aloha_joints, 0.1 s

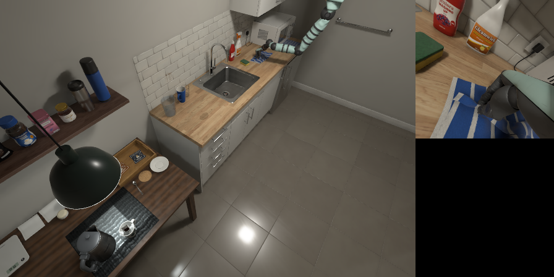R joints -13 14 83 35 -60 -7, 546 43 182, -2 1 -100, 96 -27 -3, 0, tips 14 38 125, 21 50 126, 5 49 127, -11 47 121, -28 49 110. Torso joints 533. Base. Camera -401 2166 1397, 40 -50 -77, -78 -62 -1
[-0.234, 0.244, 1.446, 0.611, -1.052, -0.118, 0.00, 0.014, 0.038, 0.125, 0.021, 0.050, 0.126, 0.005, 0.049, 0.127, -0.011, 0.047, 0.121, -0.028, 0.049, 0.110, 0.533, 0.000, 0.000, 0.000]

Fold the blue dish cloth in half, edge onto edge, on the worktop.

[-0.232, 0.226, 1.525, 0.636, -1.104, -0.184, 0.00, 0.016, 0.050, 0.122, 0.020, 0.045, 0.124, 0.005, 0.046, 0.125, -0.010, 0.048, 0.122, -0.029, 0.049, 0.110, 0.533, 0.000, 0.000, 0.000]
